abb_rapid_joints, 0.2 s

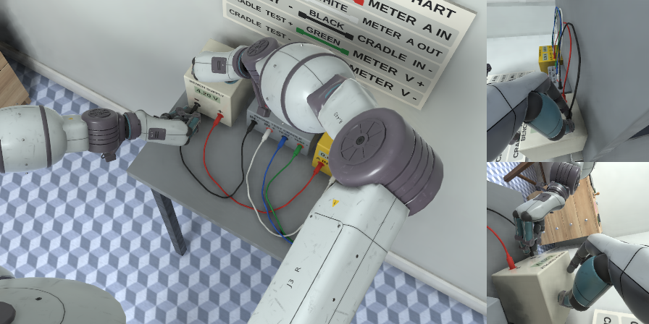R joints 124 6 -136 79 15 16 42, 790 195 169, 53 24 -81, -42 91 0, 26, tips 21 26 153, 22 91 154, 9 54 93. L joints 52 61 -64 107 3 -6 -11, 708 234 44, 87 2 -49, -6 100 -7, 0, tips 21 -44 153, 24 -70 155, 9 -54 81. Torso joints 509. Base. Camera 156 -221 1290, 36 20 -91, 49 -87 0
T_ROB_R: MoveAbsJ [124.2,6.0,-136.3,79.3,14.5,15.9,41.8], vmax, fine, tool0;
T_ROB_R: g_MoveTo 26.4;
T_ROB_R: Set_thumb [20.9,25.5,153.3];
T_ROB_R: Set_index [21.9,90.5,154.3];
T_ROB_R: Set_middle [8.7,54.2,92.6];
T_ROB_L: MoveAbsJ [51.7,61.3,-64.2,106.6,3.1,-6.3,-11.4], vmax, fine, tool0;
T_ROB_L: g_MoveTo 0.0;
T_ROB_L: Set_thumb [20.6,-44.1,152.8];
T_ROB_L: Set_index [24.3,-70.1,154.8];
T_ROB_L: Set_middle [9.0,-54.3,80.5];
Set_torso [509.4];
Set_base [0.0,0.0,0.0];

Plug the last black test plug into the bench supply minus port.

T_ROB_R: MoveAbsJ [123.4,5.6,-136.6,78.2,14.4,16.8,41.8], vmax, fine, tool0;
T_ROB_R: g_MoveTo 11.0;
T_ROB_R: Set_thumb [26.8,30.5,153.1];
T_ROB_R: Set_index [23.8,86.3,154.0];
T_ROB_R: Set_middle [8.6,54.1,93.1];
T_ROB_L: MoveAbsJ [52.5,61.0,-64.6,106.9,4.0,-8.3,-10.8], vmax, fine, tool0;
T_ROB_L: Set_thumb [23.3,-61.4,147.0];
T_ROB_L: Set_index [27.4,-52.5,148.0];
T_ROB_L: Set_middle [9.0,-55.3,79.2];
Set_torso [508.5];
Set_base [0.1,0.0,0.0];
